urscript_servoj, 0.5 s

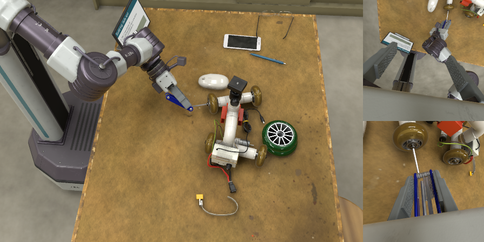R joints 54 27 -92 89 -63 -82 -67, 568 -223 850, 66 -41 -64, 19 -72 66, 36. L joints 146 -15 -140 76 -30 66 -166, 510 -71 1290, 0 0 -100, 0 -100 0, 104. Torso joints 835. Camera 629 -891 1896, -6 50 -86, 100 8 -2
servoj([0.9498, 0.4645, -1.5976, 1.5464, -1.0956, -1.4228, -1.1712]) # right
rq_move(166) # right
servoj([2.5441, -0.2600, -2.4376, 1.3254, -0.5199, 1.1481, -2.9042]) # left
rq_move(0) # left
set_torso([0.835])

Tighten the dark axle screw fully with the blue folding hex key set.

servoj([1.1145, 0.7636, -1.7580, 1.6971, -0.5784, -0.7693, -1.3064]) # right
rq_move(255) # right
servoj([2.5453, -0.2582, -2.4373, 1.3282, -0.5199, 1.1469, -2.9043]) # left
